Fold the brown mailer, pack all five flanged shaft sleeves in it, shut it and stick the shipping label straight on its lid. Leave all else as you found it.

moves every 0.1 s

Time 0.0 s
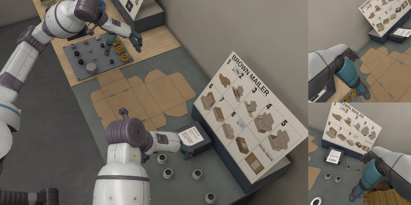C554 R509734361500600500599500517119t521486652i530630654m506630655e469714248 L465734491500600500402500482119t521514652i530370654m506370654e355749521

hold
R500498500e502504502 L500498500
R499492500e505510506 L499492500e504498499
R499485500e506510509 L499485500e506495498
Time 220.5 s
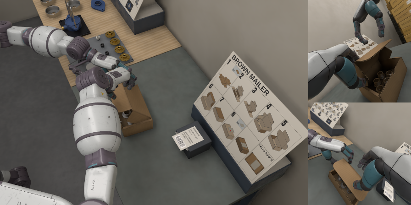C554 R465746442498599510570494571052t522522654i530594655m506595655e461710303 L463766473555579472425561526053t522479653i531405655m506406655e310752537

R498515507493501506500
hold
hold
hold
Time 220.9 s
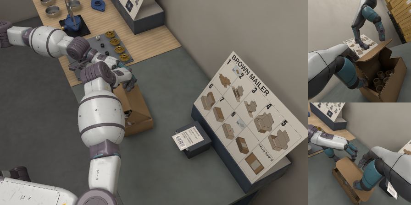C554 R464750444492600504571502571052t522522654i530594655m506595655e462710309 L463767473554579472425561526053t522479653i530406655m506406655e310753537

R500508500 Li499503499
R500516499501500499500 Lt500498500
R499519499 Li499502500
R499516499502500499500 L500499501500501499500i500502500
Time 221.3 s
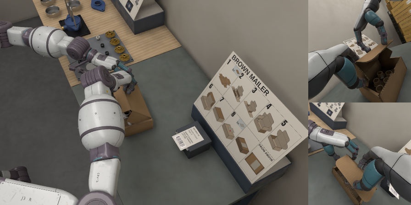C554 R464755444493600505571501571052t522521654i530594655m506595655e462713308 L463767473554579472425561526052t521479653i529408654m506406655e310753537

R499511499501500499500 L497494508503505499500i500499500
L497488517506509499500i501498500e498476509
Rt499501499i500500499 L504487519506511503500e510487503
L512491514506513508500t500501500
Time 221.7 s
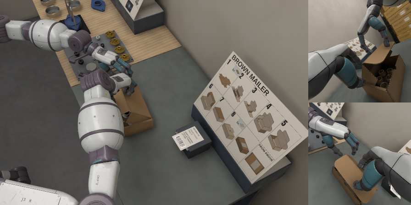C554 R464757443495600506571499571053t522521654i530595655m506595655e462715307 L463763478551581471428558538051t521477653i530407654m506406655e311746539

L518494508506513510500
Ri500499500 L521495506505512512500i500499500
L521496505505512513500
L521496505506512512500
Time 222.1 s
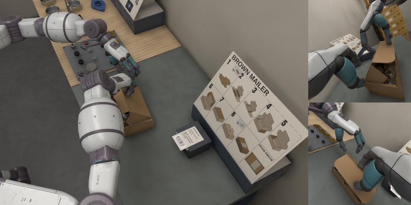C554 R464758443494600506571500571052t521522653i530595654m506595655e462715307 L470761481531590470429543556052t521478653i530406654m506406655e329744537

L522497504506512512500
Ri500499500 L523499501506512512500
R500501500 L527505493507512511500
Rt500501501i500498501 L531512483507513510500e559484475
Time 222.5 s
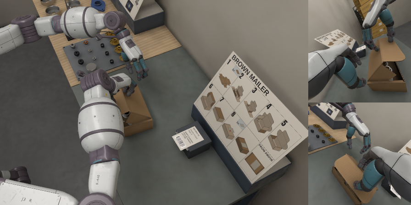C554 R464758444494600506571500571052t521522653i530595654m506595655e462715307 L480762481510596475436526572052t521478653i530406654m506406655e352738529

L534518476507514509500
L534521473507513508500
Ri500499500 L527529473506511507500
L518536476505508504500
